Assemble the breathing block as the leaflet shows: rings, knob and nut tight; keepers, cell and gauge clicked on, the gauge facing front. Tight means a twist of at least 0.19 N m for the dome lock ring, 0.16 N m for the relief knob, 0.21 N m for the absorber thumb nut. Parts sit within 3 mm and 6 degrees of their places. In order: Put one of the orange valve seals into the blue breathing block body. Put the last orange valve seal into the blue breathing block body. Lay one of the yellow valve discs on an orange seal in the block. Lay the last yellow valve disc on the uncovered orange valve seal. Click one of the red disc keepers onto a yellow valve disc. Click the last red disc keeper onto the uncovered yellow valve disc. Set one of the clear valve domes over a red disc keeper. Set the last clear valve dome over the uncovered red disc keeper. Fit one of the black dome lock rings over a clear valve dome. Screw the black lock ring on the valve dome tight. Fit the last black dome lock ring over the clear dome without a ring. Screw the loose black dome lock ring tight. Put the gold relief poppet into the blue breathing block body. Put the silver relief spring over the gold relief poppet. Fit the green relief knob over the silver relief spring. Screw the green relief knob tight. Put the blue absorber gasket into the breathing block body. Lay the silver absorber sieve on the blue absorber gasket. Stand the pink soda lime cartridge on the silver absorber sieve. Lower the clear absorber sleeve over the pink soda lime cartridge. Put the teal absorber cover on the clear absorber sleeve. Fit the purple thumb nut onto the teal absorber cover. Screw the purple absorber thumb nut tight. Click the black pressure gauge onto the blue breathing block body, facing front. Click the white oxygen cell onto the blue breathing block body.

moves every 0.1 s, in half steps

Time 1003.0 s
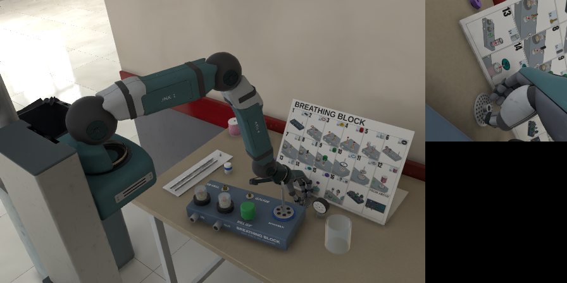C533 R551741526534592479559496580021t516531624i521565624m504568624e497608501

Rt500504499i500497500m500499501
Rm500499500
Rt499495502i500503501m500498501
Rt500499501i500501500m500499500
Rt500504500i500498500m500498500
Rt500506498m500498499
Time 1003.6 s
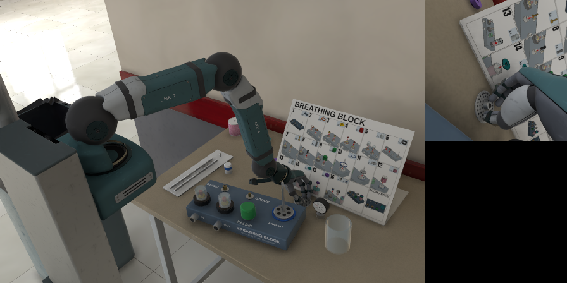C533 R552741526534592479559497580018t515532624i521563625m504566625e497608501

hold
Rt500504499i500496499m500498500
R500500500t500501500i500498499m500499500
Rt500497501i500502500m500501501
R498498500502502498500t500492501i500505501m500504501
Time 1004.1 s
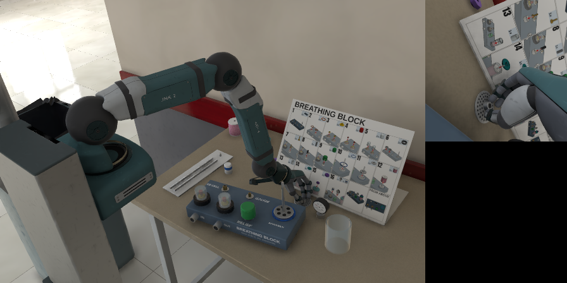C533 R551741526534592479560496580015t515534623i521562625m504564625e497608501

R494498499507504495500t500494501i500504501m500502501
R496500499507504495500
hold
R500502500
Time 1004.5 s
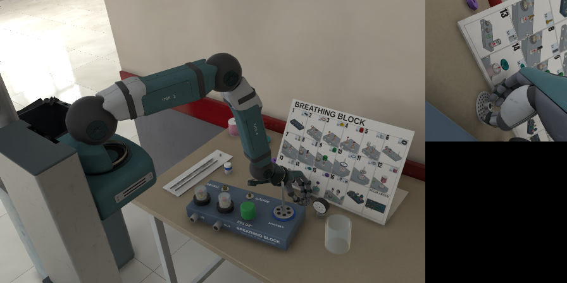C533 R551741526536592482561492579022t515528624i521566625m504566626e497609501

hold
R500502500
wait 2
Rt501505500i500495500m500494500
hold
Ri500494500m500494500
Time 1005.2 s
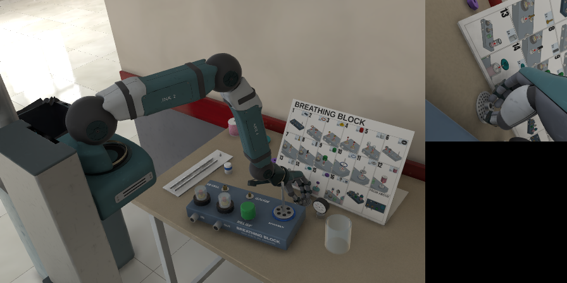C533 R551741526536592481561492579016t515531624i521563626m504562626e497609501

Rt500504500i500499499m500496499
Rt500501499i500497499m500499499
Rt500504499i500495499m500499499
R500500500t501505498i499494498m500499499
hold
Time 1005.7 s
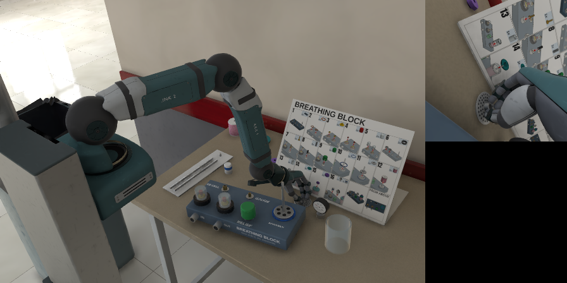C533 R551741526536591482561492579010t515534624i521561625m504558625e497609501

Ri499495499m500498500
Rt501502500i500497500m500500501
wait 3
R500500500i500498499
R500498500
R500494500
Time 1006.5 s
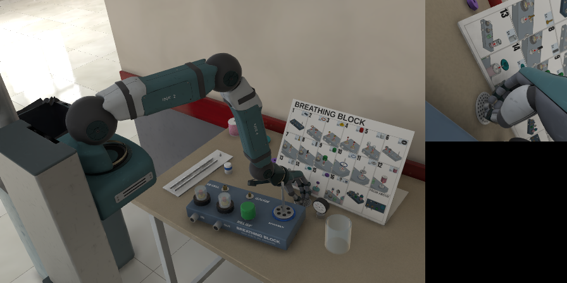C533 R551741526536592482561492579010t515534624i521560626m504557625e497609501

R500490500t500504499i500496499m500499499
R500488500
R498488500
R500492500
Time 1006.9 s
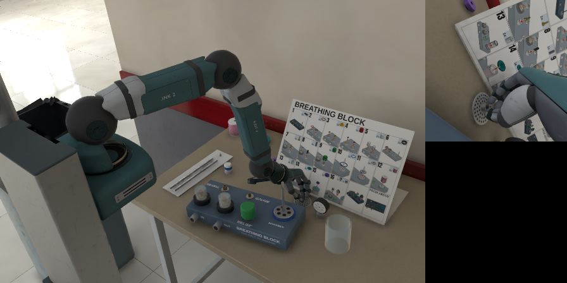C533 R551739526536592482561492579007t515535624i521559625m504557624e497607501

Rt500501500
Rt500501500i500499500
R500500500t500498501i500501501m500501501
Rt500502500i500499500m500500501
Rm500499500
Rt500503499i500497499
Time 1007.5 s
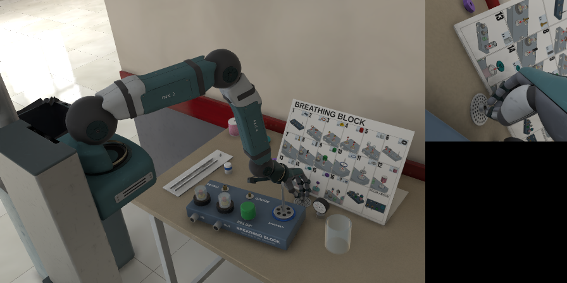C533 R551739526536592482561492579001t515539623i521555624m504556625e496606501

Rt500502499
Rt500489501i500510501m500510501
hold
R498502500
R498506500
